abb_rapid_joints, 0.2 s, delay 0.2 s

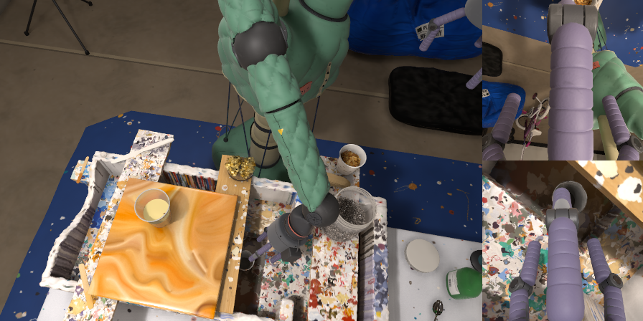R joints 20 15 84 27 -59 59 77, 506 -449 193, -10 -47 -87, -86 -40 32, 59. L joints -37 39 -14 78 -16 89 39, 492 -59 641, 0 0 -100, 0 -100 0, 102. Torso joints 355. Camera 618 -604 1075, -36 26 -89, 57 82 1
T_ROB_R: MoveAbsJ [20.1,14.9,84.2,26.8,-59.1,58.9,77.1], vmax, fine, tool0;
T_ROB_R: g_MoveTo 59.4;
T_ROB_L: MoveAbsJ [-37.3,38.5,-13.7,78.5,-15.9,89.3,39.2], vmax, fine, tool0;
T_ROB_L: g_MoveTo 102.0;
Set_torso [354.8];

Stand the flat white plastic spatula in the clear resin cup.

T_ROB_R: MoveAbsJ [21.7,-11.3,84.6,51.6,-52.7,55.4,67.6], vmax, fine, tool0;
T_ROB_R: g_MoveTo 45.4;
T_ROB_L: MoveAbsJ [-37.3,38.5,-13.7,78.5,-15.9,89.2,39.3], vmax, fine, tool0;
